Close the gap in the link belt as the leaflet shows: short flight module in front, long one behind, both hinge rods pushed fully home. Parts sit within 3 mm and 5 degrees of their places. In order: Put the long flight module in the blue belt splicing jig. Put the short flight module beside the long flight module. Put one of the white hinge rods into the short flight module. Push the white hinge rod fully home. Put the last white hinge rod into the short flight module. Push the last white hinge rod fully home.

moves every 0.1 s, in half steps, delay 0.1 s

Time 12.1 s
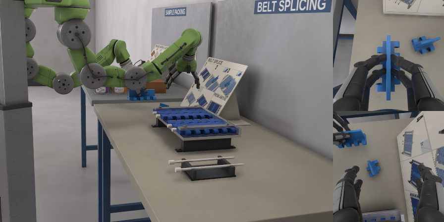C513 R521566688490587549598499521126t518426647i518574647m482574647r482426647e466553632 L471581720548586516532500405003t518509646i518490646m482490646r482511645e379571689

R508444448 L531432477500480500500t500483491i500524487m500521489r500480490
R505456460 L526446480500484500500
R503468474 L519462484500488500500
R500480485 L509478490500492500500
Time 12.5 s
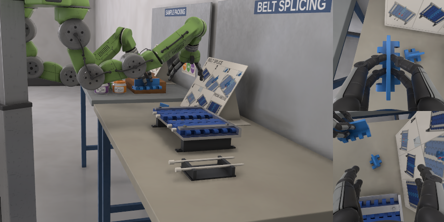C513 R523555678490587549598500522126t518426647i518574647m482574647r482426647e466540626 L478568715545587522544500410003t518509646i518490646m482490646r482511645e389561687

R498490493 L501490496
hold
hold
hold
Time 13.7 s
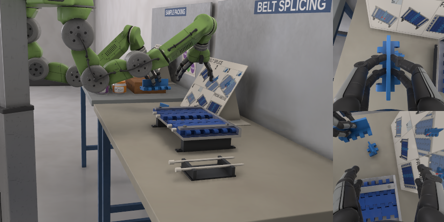C513 R533554656491587549598500518126t518426647i518574647m482574647r482426647e472537609 L490567696545587521543500410003t518509646i518490646m482490646r482511645e400559673

B482447485
B482444484
B481442483
B481442483
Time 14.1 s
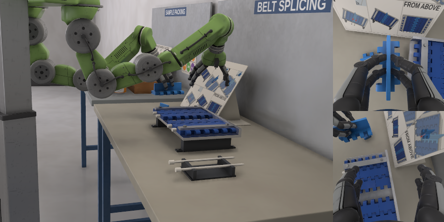C513 R546554626493587549599500514126t518426647i518574647m482574647r482426647e483537583 L505567668546587519539500408003t518509646i518490646m482490646r482511645e414559650

B481442483
B481443484
B482446485
B484450486
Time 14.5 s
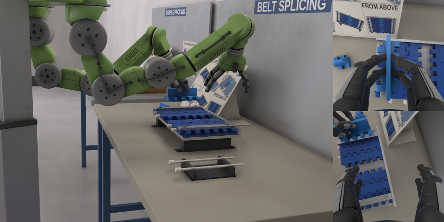C513 R559554594496587550600500509126t518426647i518574647m482574647r482426647e494537554 L520567637547587517534500406003t518509646i518490646m482490646r482511645e427559624

B485455486
B487461488
B489467491
B492474493
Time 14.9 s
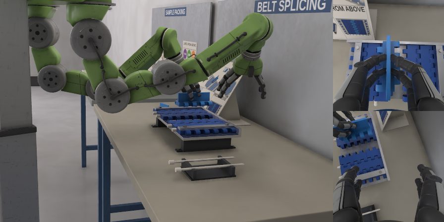C513 R567554569498587550600500505126t518426647i518574647m482574647r482426647e500537530 L530567614547587516530501405003t518509646i518490646m482490646r482511645e437559603

B495482495
B497490497
hold
hold
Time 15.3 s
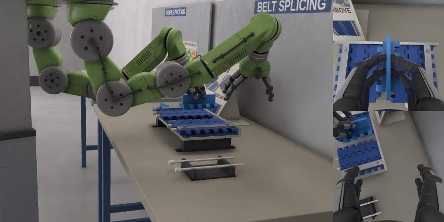C513 R570554560498587550600500504126t518426647i518574647m482574647r482426647e503537521 L533567605547587515529500404003t518509646i518490646m482490646r482511645e441559594

hold
hold
hold
L501506498501500502500
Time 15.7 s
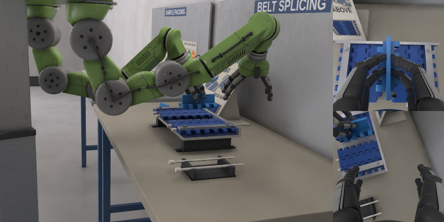C513 R569554561498587550600500504126t518426647i518574647m482574647r482426647e503537520 L532567606548587515529500404003t518509646i518490646m482490646r482511645e441559594

L501514504503502505500
L500524506
L498526506500500500500
L497516503
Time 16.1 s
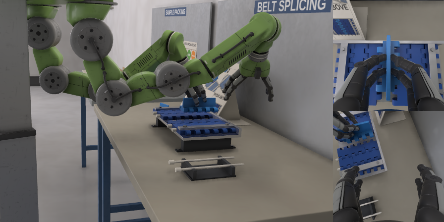C513 R570554560498587550600500504126t518426647i518574647m482574647r482426647e503537520 L533571607546588515528502404003t518509646i518490646m482490646r482511645e442560594

L496504499
hold
hold
hold
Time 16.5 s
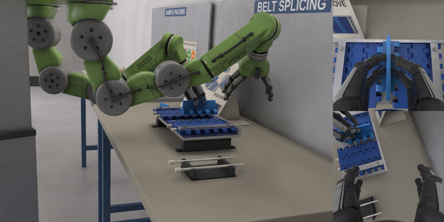C513 R569554560498587550600500504126t518426647i518574647m482574647r482426647e503537520 L533572607546588515529502404003t518509646i518490646m482490646r482511645e441561594

hold
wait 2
L501504504498500499500
L504510509r500479489
L502514509498502499500
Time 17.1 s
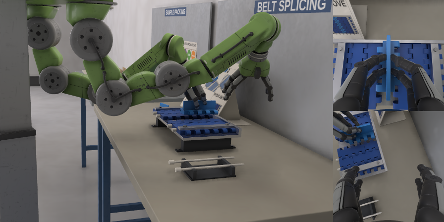C513 R569554560498587550600500504126t518426647i518574647m482574647r482426647e503537520 L534573607546588515529501404003t518509646i518490646m482490646r482511645e441561594

L497514503
L496512501
L496510499
L500508500
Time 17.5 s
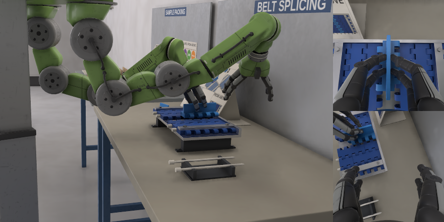C513 R569554560498587550600500504126t518426647i518574647m482574647r482426647e503537520 L534576608547587514528501404003t519509646i518490646m482490646r482511645e440563595

L504508501
L505508503
L503508503
R498498501 L499512502t500484492i500523488
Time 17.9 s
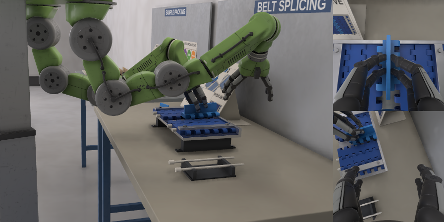C513 R569554560498587550600500504126t518426647i518574647m482574647r482426647e503537520 L535576608547587514528501404003t519509646i518490646m482490646r482511645e441563595

L496516501
L496520501
L496526501
L494528500
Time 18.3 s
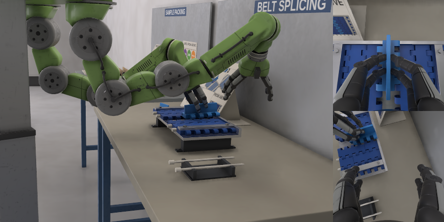C513 R569554560499587550600500504126t518426647i518574647m482574647r482426647e503537520 L535576608548586514528501404003t519509646i518490646m482490646r482511645e440564595

L494532500
hold
hold
L496522499
L496510499
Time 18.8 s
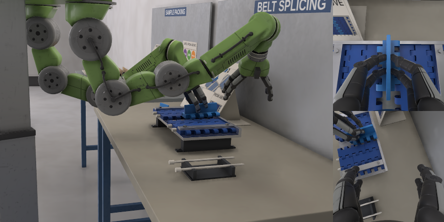C513 R569554560499587550600500504126t518426647i518574647m482574647r482426647e504537520 L535576608549586515528501404003t519509646i518490646m482490645r482511645e440564595

L494498500
L494486498498500506500
L492478498498498508500m500522488
L490474497500500508500
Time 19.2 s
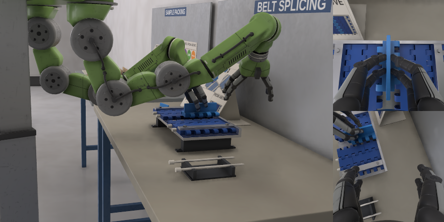C513 R570554561498587550600500504126t518426647i518574647m482574647r482426647e503537520 L535575608546588514528501404003t519509646i518490646m482490646r482511645e441562595

L492480498500500506500
hold
hold
hold
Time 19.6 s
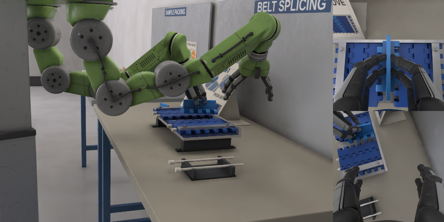C513 R569554560498587550600500504126t518426647i518574647m482574647r482426647e503537520 L534572608542590514528502404003t519509646i518490646m482490645r482511645e443559595

hold
hold
hold
L496502499499500496500
L496506501500500494500
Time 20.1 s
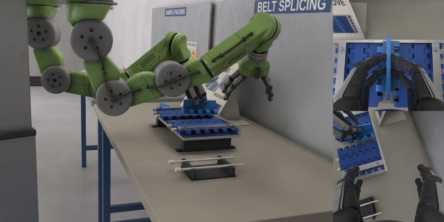C513 R569554561498587550600500504126t518426647i518574647m482574647r482426647e503537520 L534572608542589514528502404003t519509646i518490646m482490645r482511645e443559595

L496508501502500494500
L498508501502500494500
L498510499
L496514501
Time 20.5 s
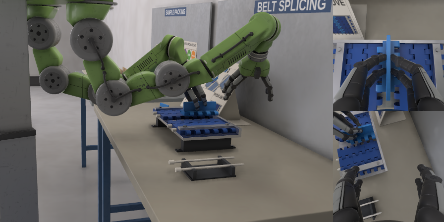C513 R569554561498587550600500504126t518426647i518574647m482574647r482426647e503537520 L534575608546588514528501404003t519509646i518490646m482490645r482511645e441562595

L496512499
L498508501
L499504502
L501502502
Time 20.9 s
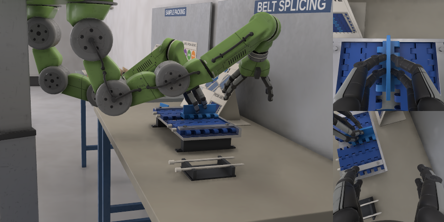C513 R569554561498587550600500504126t518426647i518574647m482574647r482426647e503537520 L534577608546588514528501404003t519509646i518490646m482490645r482511645e440564595

L503500503
L503500503
L503504503
L501510502
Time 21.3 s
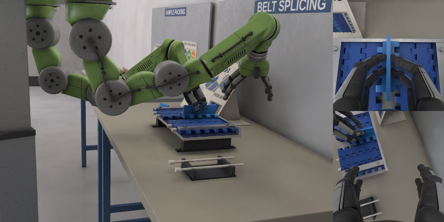C513 R569553560499587550600500504126t518426647i518574647m482574647r482426647e503537520 L535577608546588514528501404003t518509646i518490646m482490645r482511645e440563595

L499512502
L499512502
L499512502
L499510502
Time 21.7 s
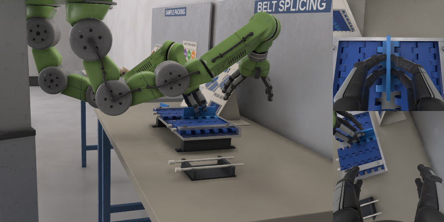C513 R569554560498587550600500504126t518426647i518574647m482574647r482426647e504537520 L534580608546588514528501404003t518509646i518490646m482490645r482511645e440565595

hold
hold
hold
L501502502t500491497i500513495m500511496r500489496
Lt499500500i500501500m500501500r500499500
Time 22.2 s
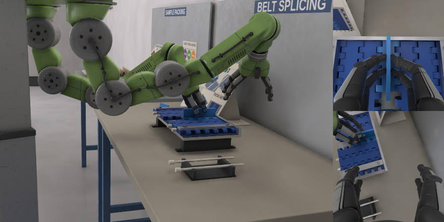C513 R569554560498587550600500504126t518426647i518574647m482574647r482426647e503537520 L534581608546588514528501404003t518509646i518490646m482490645r482511645e439565595

Lt500501500i500499500m500499500r500501500
Lt500501500i500499500m500499500r500501500
Lt501502499i500498499m500498499r500502499
L498500501t500502500i500498500m500498500r500502500
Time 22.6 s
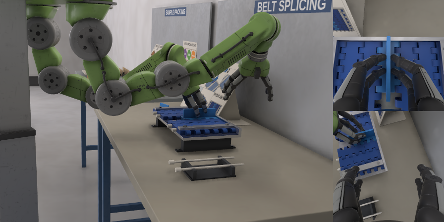C513 R569554561498587550600500504126t518426647i518574647m482574647r482426647e504537520 L535581608546587514528501404007t518511647i518488646m482488646r482513645e439565595

Lt500509500i500492500m500492501r500508501
Lt500508500m500490501r500510501
Li500495500m500489501r500511501
Lm500491501r500509501
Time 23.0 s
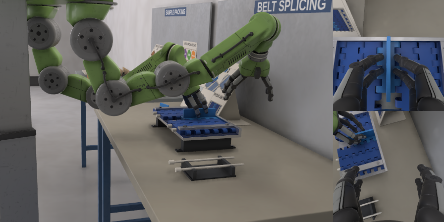C513 R569554561498587550600500504126t518426647i518574647m482574647r482426647e503537520 L535581608546587514528501404022t518519646i518481646m482481646r482519646e439565595

L496492499m500500501r500508501
L494476498
L489452501m500504500r500499501
L482432504500496500500r500494500
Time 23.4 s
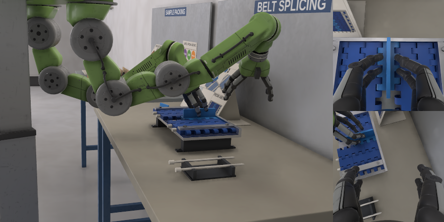C513 R569554561498587550600500504126t518426647i518574647m482574647r482426647e503537520 L534578608546588514528501404024t518520646i518481646m482478647r482527646e440564595

L477440515500486500500r500493500
L479468532500474500500
L479494546500466500500
L480504553500464500500
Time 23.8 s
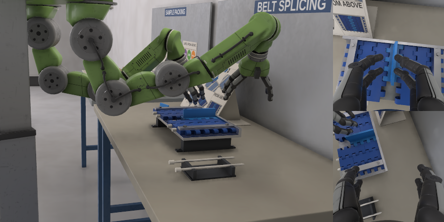C513 R569554560498587550600500504126t518426647i518574647m482574647r482426647e503537520 L530568613544587520541501409024t518520646i518481646m482480647r482521647e441559595

L480506553500464500500
L480506551502464501500
L480506551502464501500
L480504551502464499500
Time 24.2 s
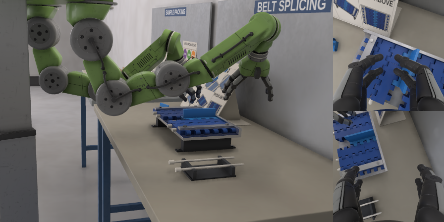C513 R569554561498587550600500504126t518426647i518574647m482574647r482426647e503537520 L526570624537587532564501423024t518520646i518481646m482480647r482520647e440560597

L480506551501462498500
L480506551500462500500
L482506551502464501500
L482506551502464501500
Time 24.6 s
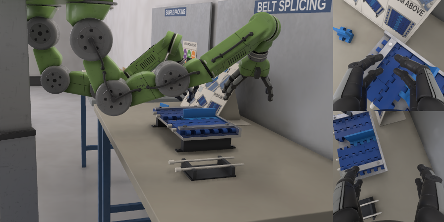C513 R569554561498587550600500504126t518426647i518574647m482574647r482426647e503537520 L522571636527587541583501444024t518520646i518481646m482480647r482520647e441559600

L480504551500464500500
L480504551500464500500
L480504551502464499500
L480506553502464499500
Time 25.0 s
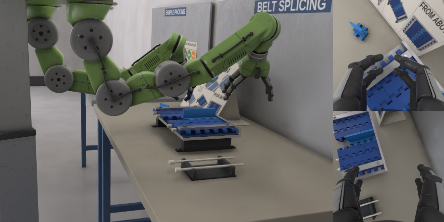C513 R569554561498587550600500504126t518426647i518574647m482574647r482426647e503537520 L519573647515587547595501468024t518520646i518481646m482480647r482520647e444557603

L480506553500464500500
L480506553500464500500
L480506551500464500500
L482504551502464499500
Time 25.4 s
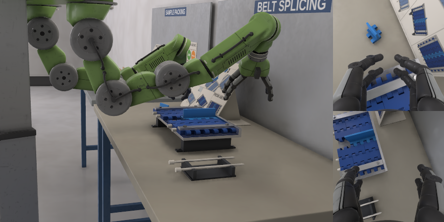C513 R569554561498587550600500504126t518426647i518574647m482574647r482426647e503537520 L515574659502587550600501495024t518520646i518481646m482480647r482520647e446555608

L482504551502464499500
L480506551500466500500
L480506553500464500500
L480506553501464498500
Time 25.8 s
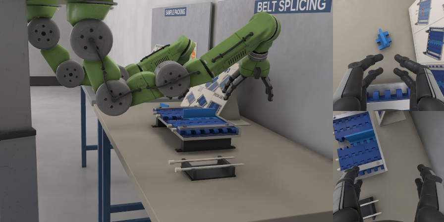C513 R569554561499587550600500504126t518426647i518574647m482574647r482426647e503537520 L511576670488587549597501522024t518520646i518481646m482480647r482520647e450551614

L480504553501464498500
L480504553502466499500
L481510549502468499500
L482520545500472500500
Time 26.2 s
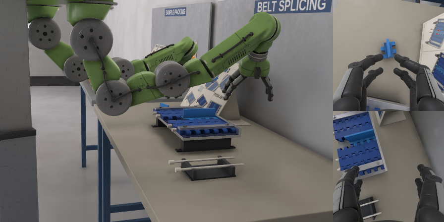C513 R569554561499587550600500504126t518426647i518574647m482574647r482426647e503537520 L507578682476586544588500548024t518520646i518481646m482480647r482520647e454545621

L482528535500480500500
L486530521501490498500
L492524508
hold
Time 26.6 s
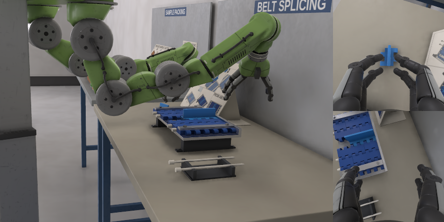C513 R569554561498587550600500504126t518426647i518574647m482574647r482426647e503537520 L504584688470586541581500559024t518520646i518481646m482480647r482520647e455543627

L494502498
hold
hold
hold
L494510507t500499500i500501500m500502500r500498500
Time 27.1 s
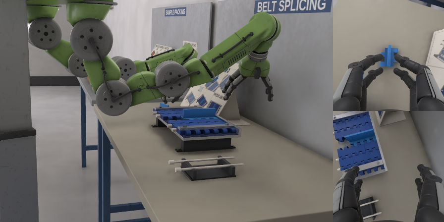C513 R569554560498587550600500504126t518426647i518574647m482574647r482426647e503537520 L504585688471586541581500558024t518520646i518481646m482480647r482520647e455544627

L488524513t500498500i500504499m500505499r500496499
L485536519t500493498i500511496m500512496r500488496
L482540520500502500500t500500501i500501500m500502500r500499500
L485534519t500495499i500507498m500508498r500492498
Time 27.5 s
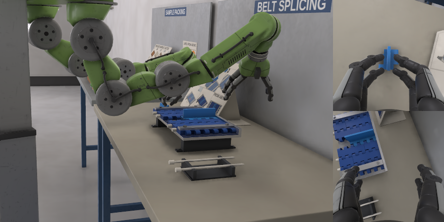C513 R569554561498587550600500504126t518426647i518574647m482574647r482426647e503537520 L503590691470586541581500558017t518517646i518485645m482485646r482516645e454546628

L486528515t500502501i500495502m500494502r500505502
L492514508i500496502
Lt500503501m500493502r500506502
Lm500496501
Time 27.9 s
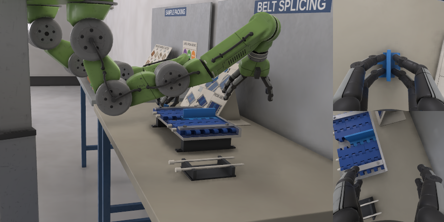C513 R569554561498587550600500504126t518426647i518574647m482574647r482426647e503537520 L501596694471586541582500558016t518517646i518485646m482485646r482515646e452549629

hold
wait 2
Lt500495500i500505500m500505500r500495500
hold
Lt500495500i500505500m500505500
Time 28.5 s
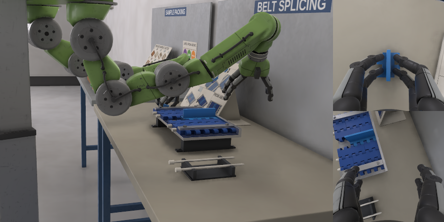C513 R569554561498587550600500504126t518426647i518574647m482574647r482426647e503537520 L501596694471586541582500558018t518517647i518483647m482482647r482517647e452549629

Lt500495500i500505500m500499500r500495500
Lt500495500i500505500m500499499r500499500
Lt500501500i500505500
Lt500497498i500506497m500508497r500494497
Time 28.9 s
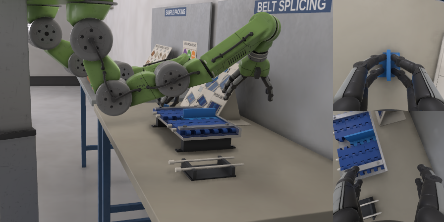C513 R569554561498587550600500504126t518426647i518574647m482574647r482426647e503537520 L501596694471586541582500558006t518511647i518489647m482483647r482513647e452549629

Lt500490495i500515492m500517494r500485493
Lt500483492i500522488m500524490r500477489
Lt500485493i500520490m500519492r500482492
L496488499t500488495i500516492m500514494r500486494
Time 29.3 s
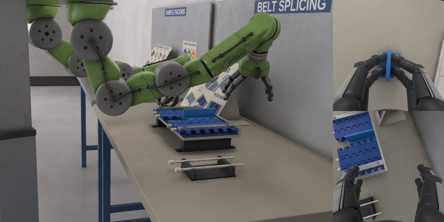C513 R569554561498587550600500504126t518426647i518574647m482574647r482426647e503537520 L501596694471586541582500558003t518510646i518491646m482488645r482510645e452549629

L496472499t500489495
L497450497500502500500
L496430491500504500500
L496426476500514500500t500488495i500517492m500515494r500485494
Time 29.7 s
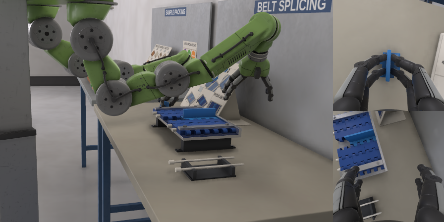C513 R569554561498587550600500504126t518426647i518574647m482574647r482426647e503537520 L501590694471586541582500557003t518510646i518491646m482489645r482510645e452548629

L498438454500526500500t500486493i500520490m500517492r500482492
L499454440500532500500t500484493i500522489m500520491r500480491
L501466436499536502500t500484492i500523488m500521490r500479490
L501472436499536502500
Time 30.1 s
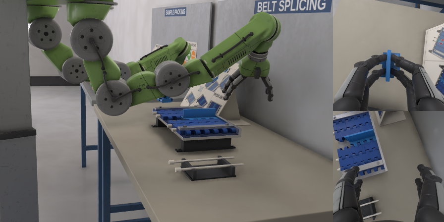C513 R569554561498587550600500504126t518426647i518574647m482574647r482426647e503537520 L501577685480586546590499543003t518510646i518491646m482489645r482510646e449549623

L501474436499536502500
L501474436499536502500
L501474436499536502500
L502476436498536501500
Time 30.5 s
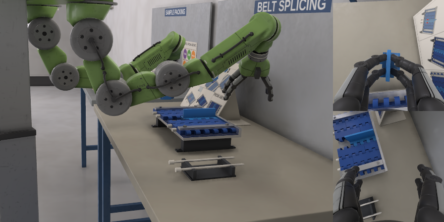C513 R569554561498587550600500504126t518426647i518574647m482574647r482426647e503537520 L502571672492586550599499516003t518510646i518491646m482489645r482510646e443553614

L502478436498536501500
L500480438499536502500
L500482438500536500500
L500486438498536499500
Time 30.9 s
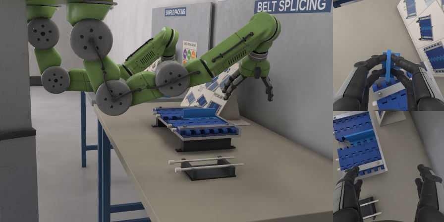C513 R569554561498587550600500504126t518426647i518574647m482574647r482426647e503537520 L504566658506586550599500489003t518510646i518491646m482489645r482510646e438555607

L500488438498536501500e483510479
L501490440499536502500e485510479
L502490438500536500500e483510479
L502492438500536500500e480510480
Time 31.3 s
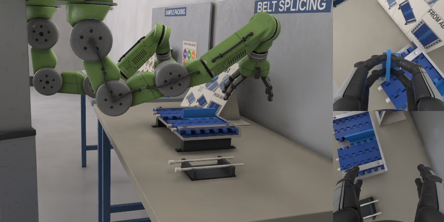C513 R569554561498587550600500504126t518426647i518574647m482574647r482426647e503537520 L505564644519586547593500462003t518510646i518491646m482489645r482510646e433557602

L499496440498536499500e482510483
Re502498501 L499500440498536499500e485512486
L501502440500536500500
L502502438500536500500
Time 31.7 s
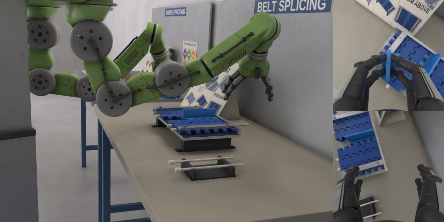C513 R569554561498587550600500504126t518426647i518574647m482574647r482426647e503537520 L506563630531586540579500438003t518510646i518491646m482489645r482510646e429560597

L502504438498536501500
L501506440498536501500
L501506440500536500500
L501506442500536500500
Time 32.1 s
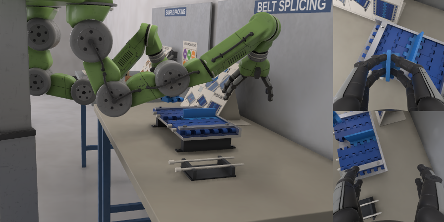C513 R569554561498587550600500504126t518426647i518574647m482574647r482426647e503537520 L507564616540587530559500419003t518510646i518491646m482489645r482510646e425562594

L501504442498534499500
L501510449498530499500
L502520461498524499500
L500528475498516499500
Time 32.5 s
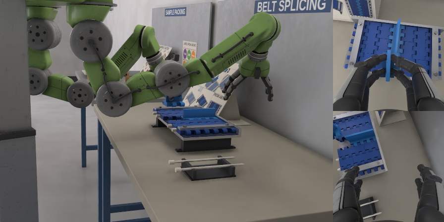C513 R569554561498587550600500504126t518426647i518574647m482574647r482426647e503537520 L509566604547587519537500407003t518510646i518491646m482489645r482510646e423565592

L499532487500510500500
L499524496
L498510499
Li500523487m500522489r500480490
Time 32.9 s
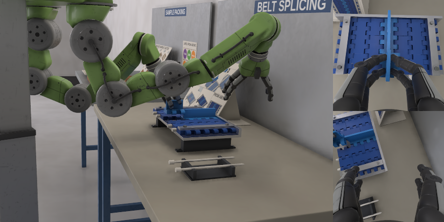C513 R569554561498587550600500504126t518426647i518574647m482574647r482426647e503537520 L509572600548587515529500404003t518510646i518491646m482489645r482510646e421569592

hold
hold
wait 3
L496506499498496499500
L494512498498494501500
